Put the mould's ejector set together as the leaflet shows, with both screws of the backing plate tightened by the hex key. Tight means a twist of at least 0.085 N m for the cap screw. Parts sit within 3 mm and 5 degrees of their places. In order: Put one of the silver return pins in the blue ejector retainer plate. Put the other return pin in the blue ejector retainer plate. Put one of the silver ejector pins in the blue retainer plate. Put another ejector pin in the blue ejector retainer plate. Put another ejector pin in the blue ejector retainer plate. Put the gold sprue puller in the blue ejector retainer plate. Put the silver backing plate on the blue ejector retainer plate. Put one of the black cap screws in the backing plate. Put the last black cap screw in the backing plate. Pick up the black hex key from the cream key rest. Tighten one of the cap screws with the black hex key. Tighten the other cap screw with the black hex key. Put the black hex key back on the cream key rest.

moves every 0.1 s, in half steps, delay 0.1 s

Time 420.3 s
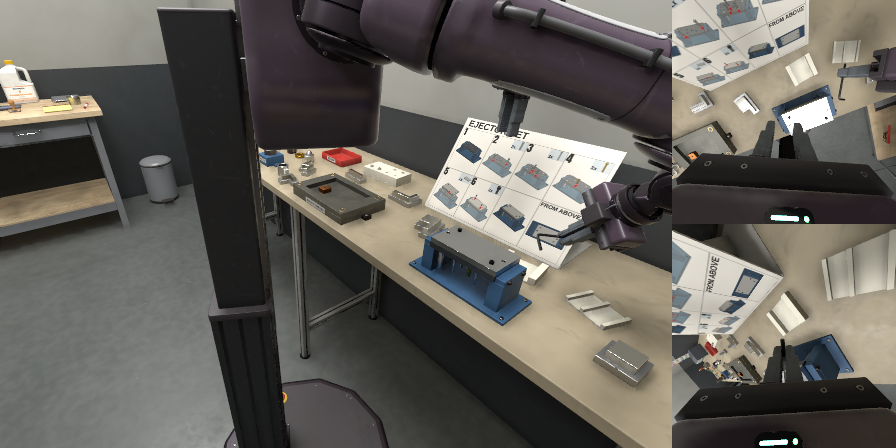C530 R614592396479580556501557418005e570513314 L589548430500600500512500401025e545457487

R507510491491474480500
R506510494491472482500
R506510492490470484500
R506510492490470484500
R506510492490470484500
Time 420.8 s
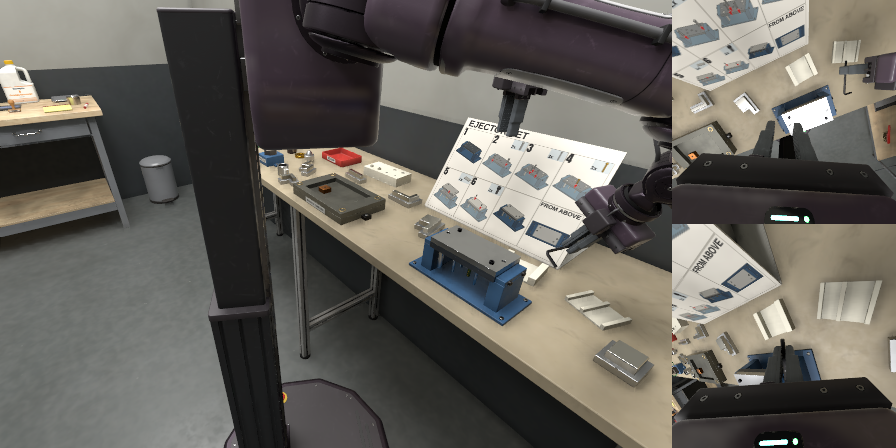C530 R616595394483588544533547418005e573509318 L589548430500600500512500401025e545457487

R506510492490470484500
R507510489490470484500
R507510489492470484500
R507512491493470486500
R507512491492468488500
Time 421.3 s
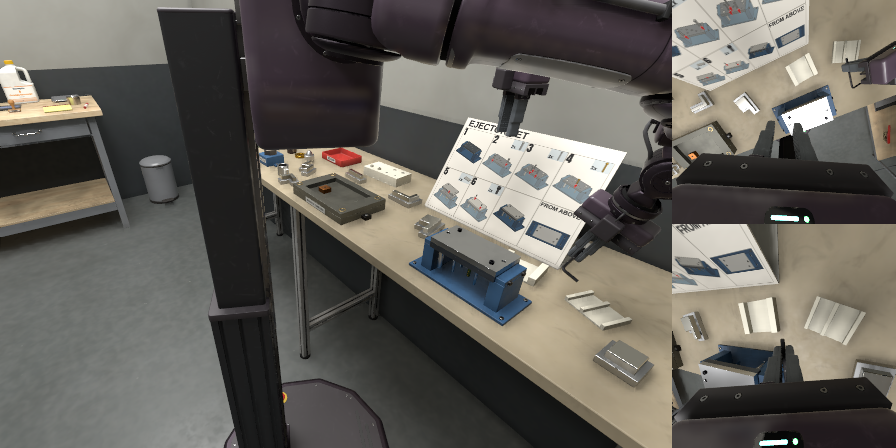C530 R619599391485594531562533429005e575505324 L589548430500600500512500401025e545457487

R507514491492468488500
R508514493493468487500
R507514495493468487500
R506512494492468488500
R506514494492468488500
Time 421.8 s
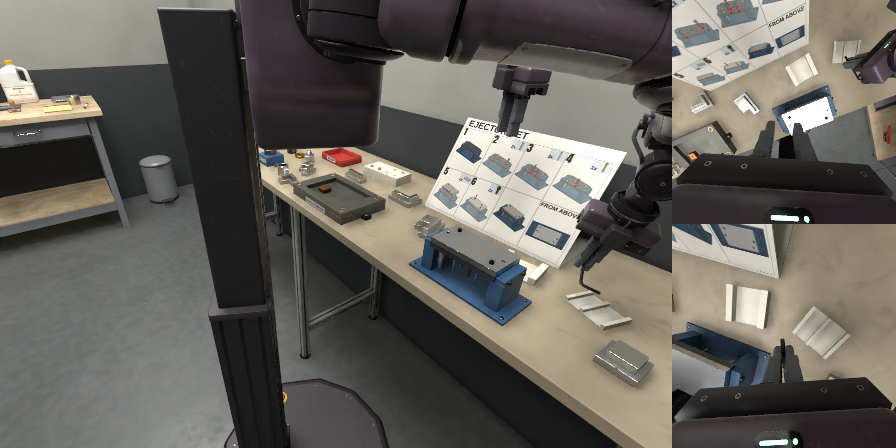C530 R622603389489597521584521449005e577503331 L589548430500600500512500401025e545457487

R509516495493468487500
R508516497493468487500
R506516498494468489500
R508516497494468489500
R508516497492468490500
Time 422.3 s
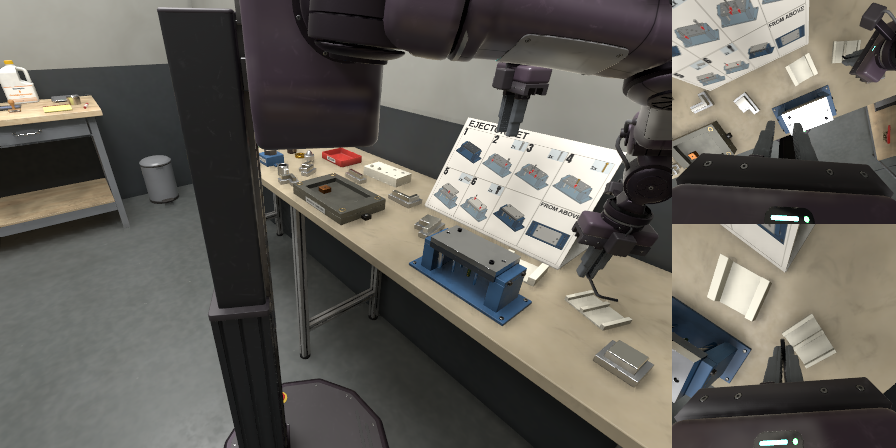C530 R625608388494599511597508477005e578503337 L589548430500600500512500401025e545457487

R506518498493466492500
R504520501494466494500
R506522500492468496500
R506520500494470496500
R504518501497478497500
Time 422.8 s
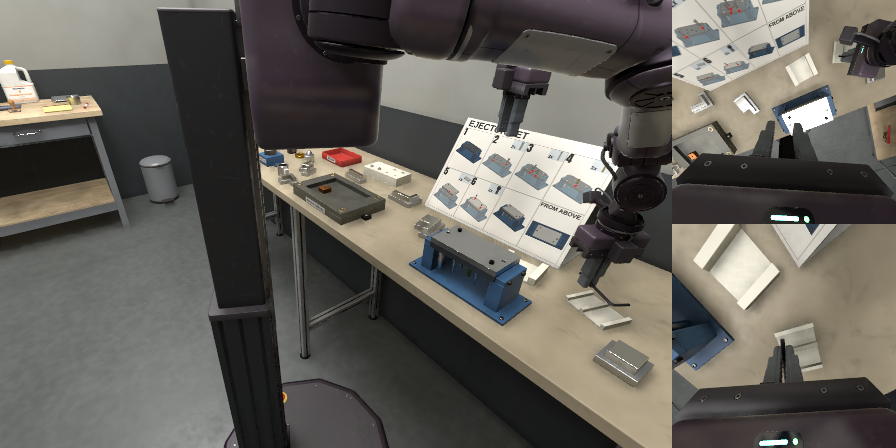C530 R628614388498600504600501509005e578504345 L589548430500600500512500401025e545457487

R502516499497486499500
R499514498497488499500
R497514499497490499500e490524519
R497514497
R495512498
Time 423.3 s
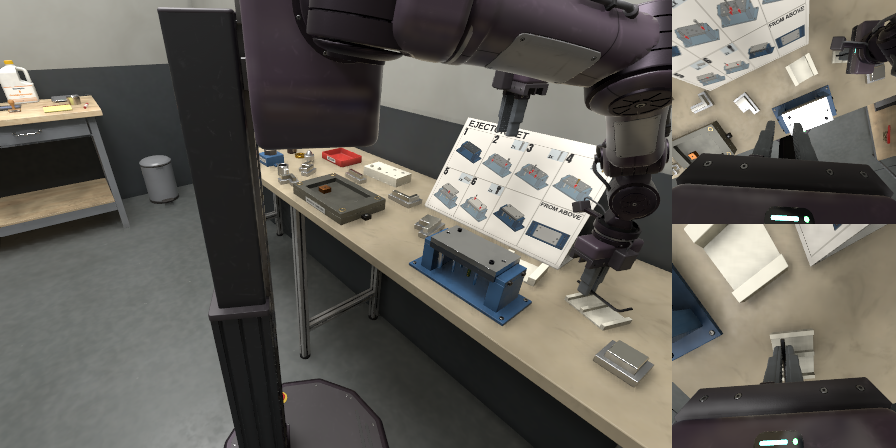C530 R629619388500600501597500524005e577508350 L589548430500600500512500401025e545457487

R497506499
R497504497
R495502498
hold
hold
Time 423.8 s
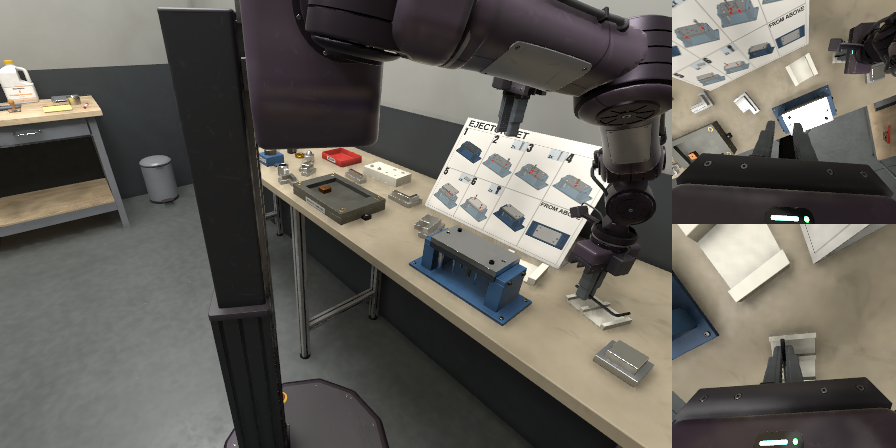C530 R629621388499600501597500525005e576510352 L589548430500600500512500401025e545457487

hold
hold
L497498499
R496496495 L497498497
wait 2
R496498499500498500500
hold
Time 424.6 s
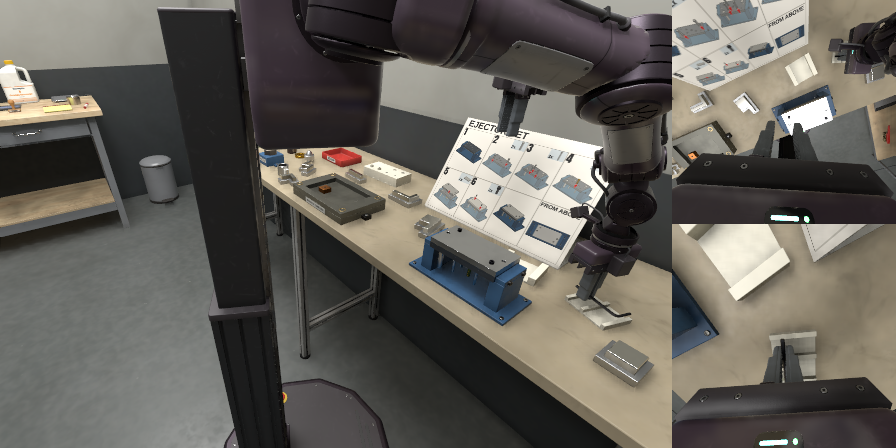C530 R629621387500600501597500524005e577510351 L589548430500600500512500401025e545457487

hold
R495500498
R495502498
R495504498
R496504499
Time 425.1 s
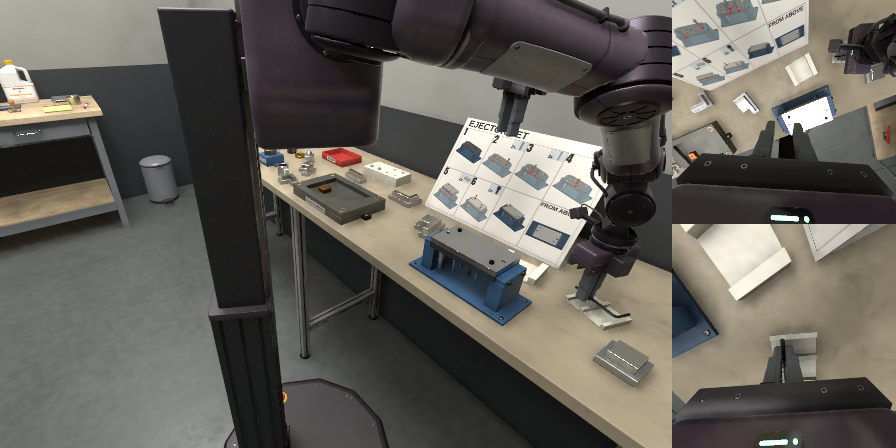C530 R629622387499600501597500525005e576510351 L589548430500600500512500401025e545457487

R496504499
R496504499
R496504499
R496504499
R496504499
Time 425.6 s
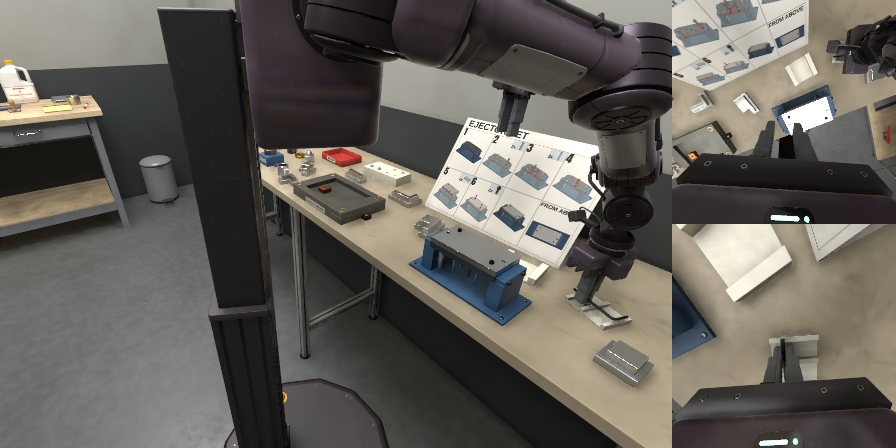C530 R629624388499600501597500525005e576512352 L589548430500600500512500401025e545457487

R497504499
R497502497
R495500498
R495500498
hold
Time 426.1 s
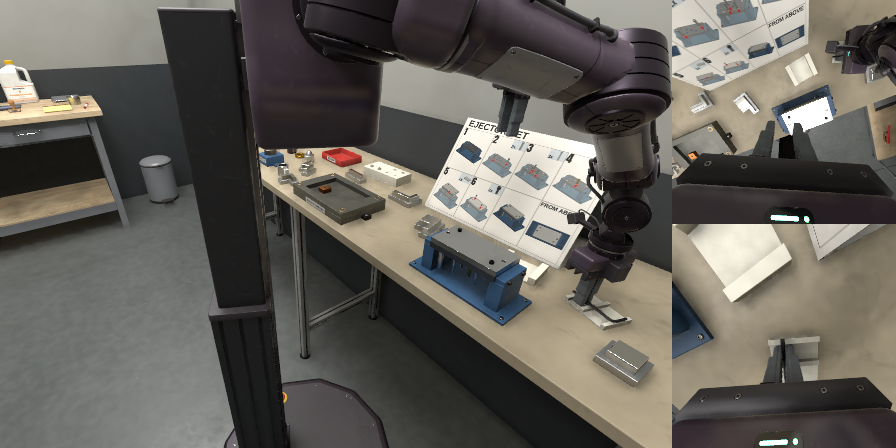C530 R629625388499600501597500525005e575513354 L589548430500600500512500401025e545457487

hold
R497498499
hold
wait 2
R495496498500500500517
hold
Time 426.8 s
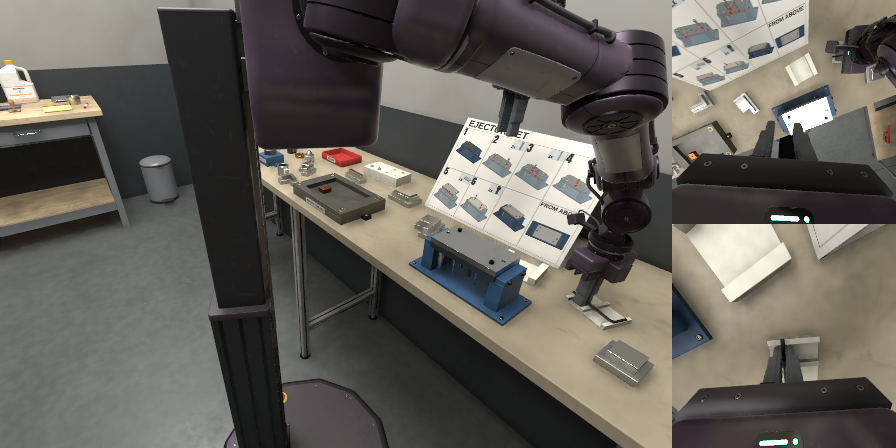C530 R629625388499600500597500525005e575513354 L589548430500600500512500401025e545457487

hold
hold
hold
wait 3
R495494498
R496490499
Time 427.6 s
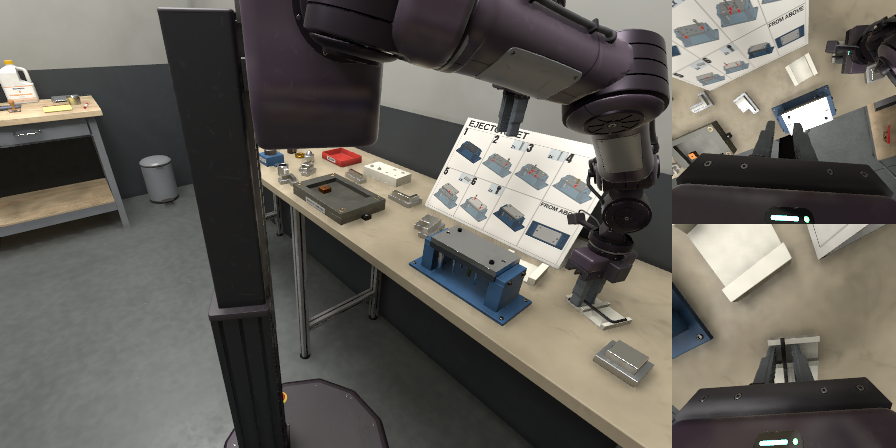C530 R629625388499600500597501525022e575513354 L589548430500600500512500401025e545457487

R497486499
R495482498
R495480498
R495480498
R496480499
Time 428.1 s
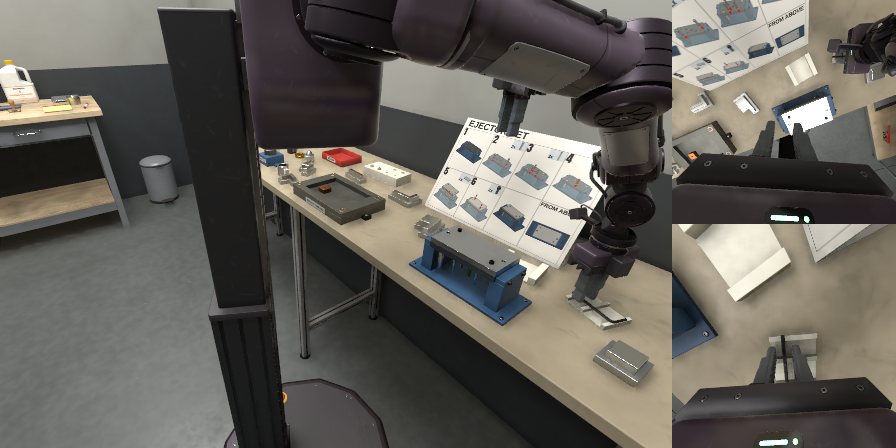C530 R629622388499600500597501525022e576510352 L589548430500600500512500401025e545457487

R495478498
R496472495
R495468493
R494464483
R495462474
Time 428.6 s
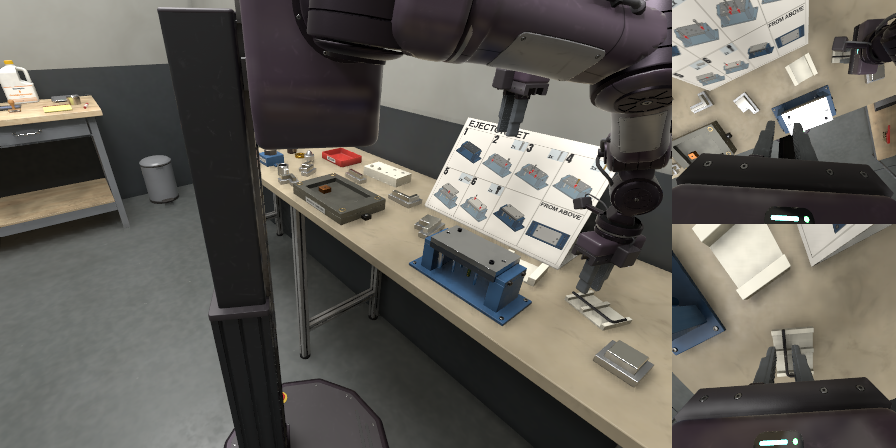C530 R629615387499600500597500525022e578505348 L589548430500600500512500401025e545457487

R494464464
R489468457
R490470453
R490472455
R489472457
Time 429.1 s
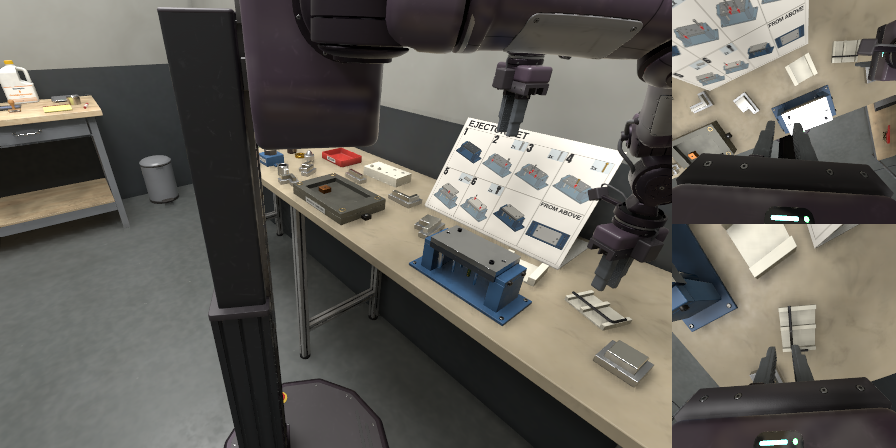C530 R628606377500600501597500525022e579497335 L589548429500600500512500401025e545457487

R489472457
R490470455
R490470455
R491470457
R491472457
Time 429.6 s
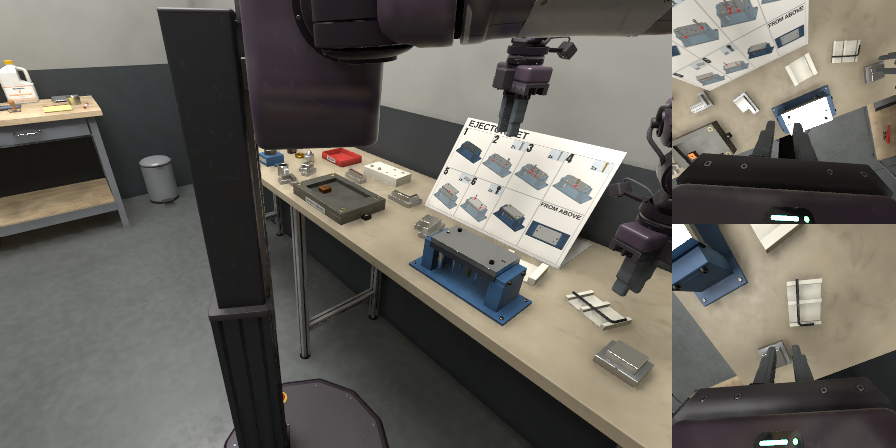C530 R626598365500600501597500525022e576490323 L589548429500600500512500401025e545457487

R492470458
R490472459
R491474463
R493478469
R493486479
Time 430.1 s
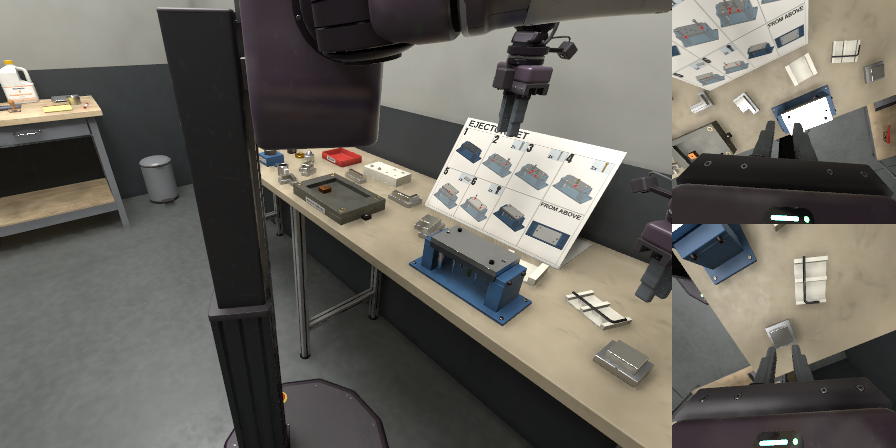C530 R624591353500600501597500525022e572485312 L589548429500600500512500401025e545457487

R495490485
hold
hold
R496498501
hold
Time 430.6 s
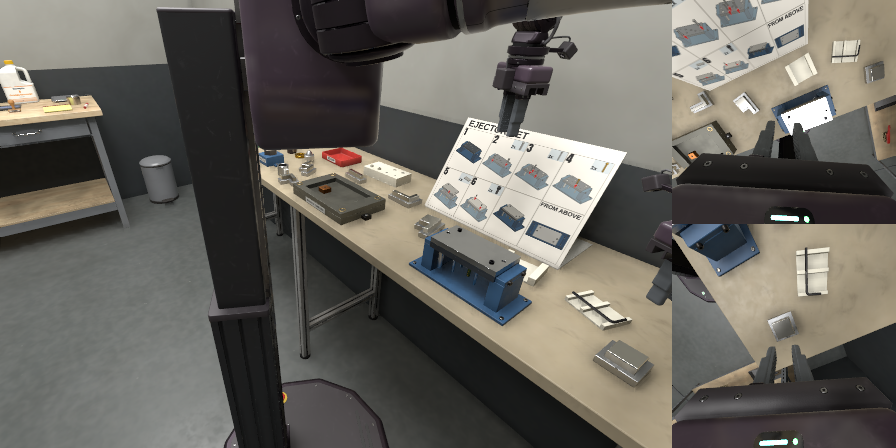C530 R623589350499600501597500525022e571484310 L589548429500600500512500401025e545457487

hold
hold
hold
R497498503
hold
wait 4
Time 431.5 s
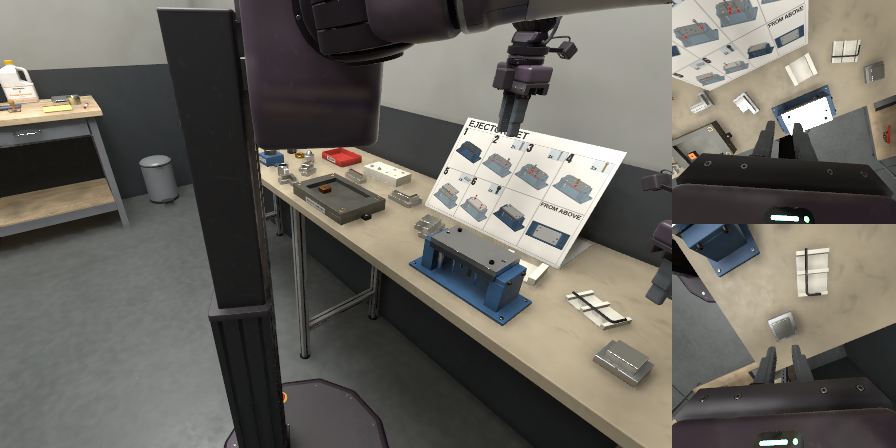C530 R623589350499600501597501525022e571484310 L589548429500600500512500401025e545457487

hold
hold
hold
hold
hold
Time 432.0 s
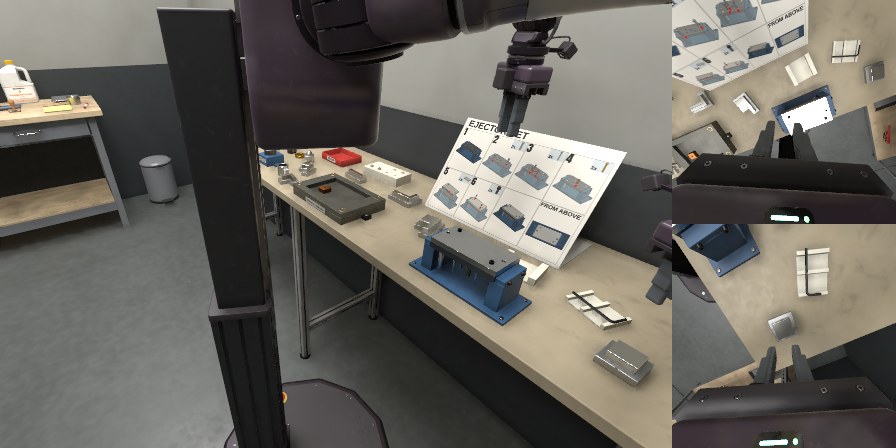C530 R623589350499600501597501525022e571484310 L589548429500600500512500401025e545457487

done
